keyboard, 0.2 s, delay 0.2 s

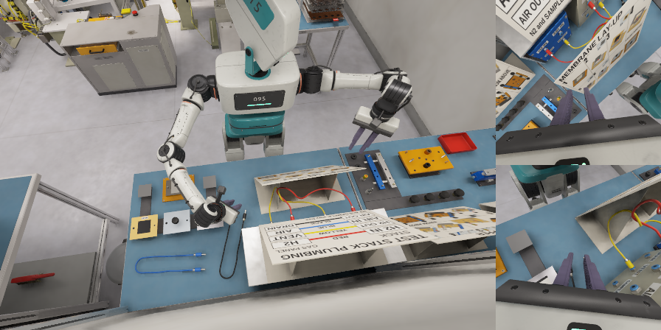R -64 942 298, 32 85 41, 84 -5 -54, 26. L 414 743 460, -6 99 -13, -87 1 48, 28. Base. Camera 1060, -1 89 46, 100 1 0

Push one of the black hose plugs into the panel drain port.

R> d8 f16 s7 k5 q5 j2 L> a20 f4 w13 e7
